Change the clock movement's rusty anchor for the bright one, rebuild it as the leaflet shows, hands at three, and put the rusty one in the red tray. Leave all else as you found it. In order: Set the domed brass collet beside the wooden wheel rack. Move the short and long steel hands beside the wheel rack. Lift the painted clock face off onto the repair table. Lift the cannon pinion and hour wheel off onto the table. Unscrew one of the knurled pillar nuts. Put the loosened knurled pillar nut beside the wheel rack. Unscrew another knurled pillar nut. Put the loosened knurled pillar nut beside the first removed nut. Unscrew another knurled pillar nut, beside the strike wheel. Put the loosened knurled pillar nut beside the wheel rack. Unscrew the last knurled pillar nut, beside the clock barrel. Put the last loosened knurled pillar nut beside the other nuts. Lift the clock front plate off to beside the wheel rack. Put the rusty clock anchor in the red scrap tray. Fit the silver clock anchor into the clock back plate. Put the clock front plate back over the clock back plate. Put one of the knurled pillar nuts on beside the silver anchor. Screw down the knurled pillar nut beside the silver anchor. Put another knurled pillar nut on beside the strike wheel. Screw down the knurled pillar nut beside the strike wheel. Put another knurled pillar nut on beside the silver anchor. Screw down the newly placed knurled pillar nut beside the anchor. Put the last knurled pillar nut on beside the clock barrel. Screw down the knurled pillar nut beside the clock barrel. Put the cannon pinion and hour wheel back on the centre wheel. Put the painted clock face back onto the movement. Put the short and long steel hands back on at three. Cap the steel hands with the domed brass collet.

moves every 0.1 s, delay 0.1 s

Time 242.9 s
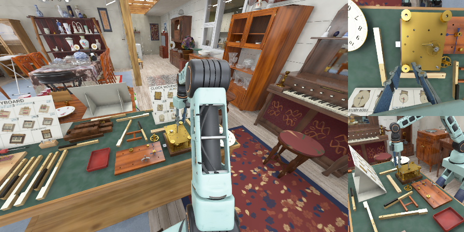C535 R512620406497600499413497450039e519524322

R500500500500523500500
R500500499500511500500
hold
R500500500
hold
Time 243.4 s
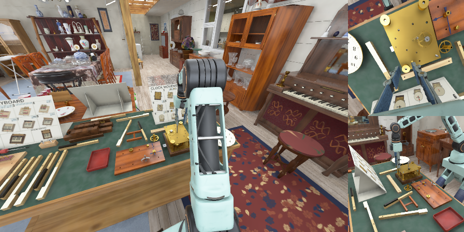C535 R512620405497600500402497481039e517524321

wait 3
R500500500500500500461
hold
hold
R500500500
hold
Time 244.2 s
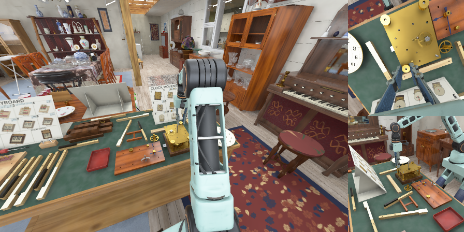C535 R512620405497600500402497481025e517524321

hold
hold
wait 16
R500500500500491500500
R500500500500475500500
R500500500500464500500
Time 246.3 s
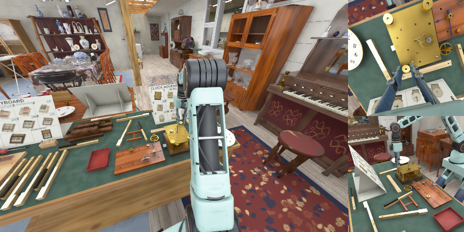C535 R512620405497600500404497471025e517524321

R500500500500461500500
R500500500500461500500
R500500500500462500500
R500500500500461500500
R500500500501461500500
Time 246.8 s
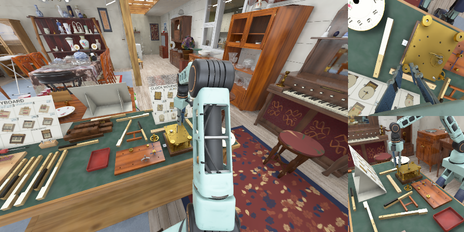C535 R512620406498600498449497414025e521524322

R500500500501461500500
R500500500500461500500
R500500500500461500500
R500500500500461500500
R500500500500462500500
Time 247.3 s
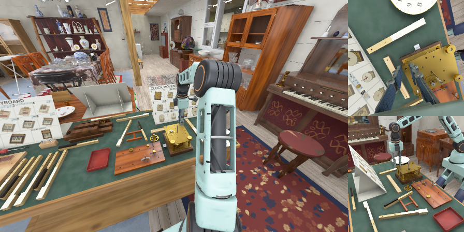C535 R511620406500600497514497401025e525525323

R500500500500461500500
R500500500500461500500
R500500500500461501500
R500500500500460501500
R500500500500460500500
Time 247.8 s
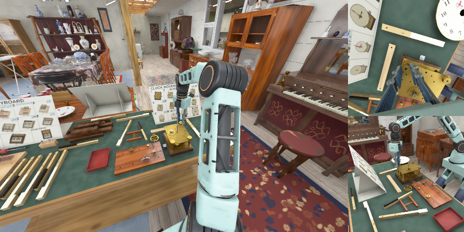C535 R511620405502600498582497443025e530526324

R500500500501461500500
R500500500500462501500
R500500500500462501500
R500500500500471500500
R500499500500486500500
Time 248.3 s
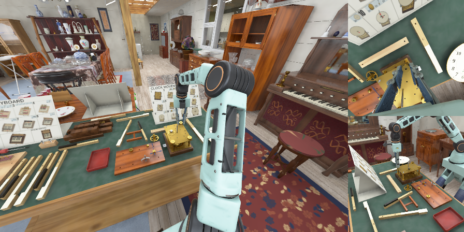C535 R511620405503600500599498512025e534527324

hold
hold
R500500500500500500500
hold
R500499500
hold
R500498500
hold
R500500500
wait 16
R500500500500500500515
R500500500500500500514
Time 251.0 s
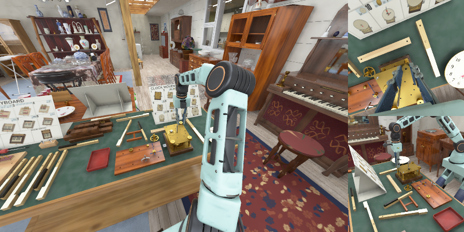C535 R511620405503600500598498519025e535528324

hold
hold
hold
hold
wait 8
R500500500500505500500
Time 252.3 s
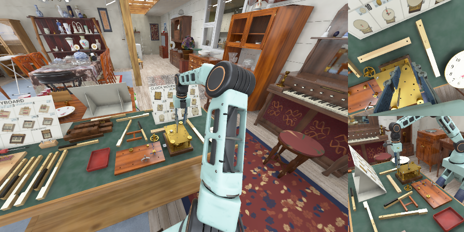C535 R511620405503600500598498519039e535528324

R500500500500517500500
R500500500500526500500
R500500500500530500500
R500500500500531500500
R499499500500530500500
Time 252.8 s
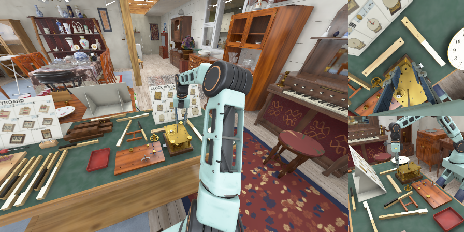C535 R511620405502600498598498479039e533527324

R500499500500530500500
R500500500500530500500
R500501500500530500500
R500500500500530500500
R500500500500530500500
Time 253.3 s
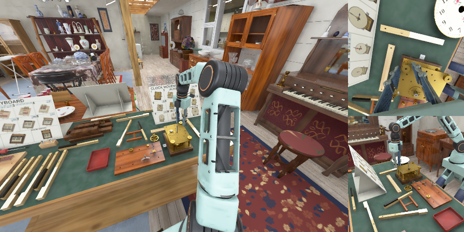C535 R511620406501600498574498433039e529526324

R500500500500530500500
R500500500499530500500
R500500500499530500500
R500500500500530500500
R501500500500530499500
